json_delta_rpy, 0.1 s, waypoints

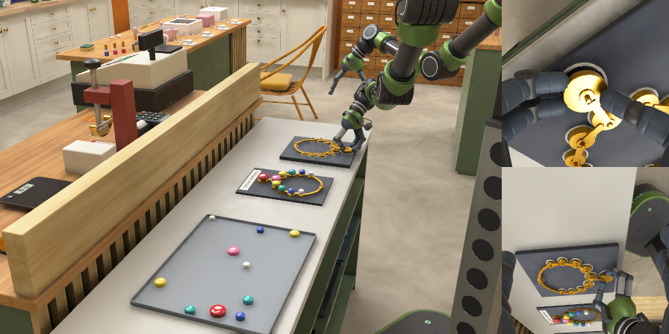R 700 -232 992, -14 22 -97, -84 -54 0, 126, tips 0 -75 146, 12 74 147, -12 74 147. L 531 -47 844, 2 15 -99, 9 98 15, 25, tips 0 20 128, 12 -21 131, -12 -21 131. Base. Camera -712 1380 1608, 72 -57 -41, -62 -79 0

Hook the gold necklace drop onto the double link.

{"right": {"position": {"x": -0.1, "y": 0.7, "z": 0.2}}, "left": {"position": {"x": -0.2, "y": 0.0, "z": -0.9}, "grip": 0.08, "thumb": {"thumb_x": 0.0, "thumb_y": -6.9, "thumb_z": -4.0}, "index": {"index_x": 0.0, "index_y": 4.3, "index_z": -1.5}, "middle": {"middle_x": 0.0, "middle_y": 2.4, "middle_z": -0.8}}, "base": {"forward": 0.1, "left": -0.1, "turn_left": 0.0}}
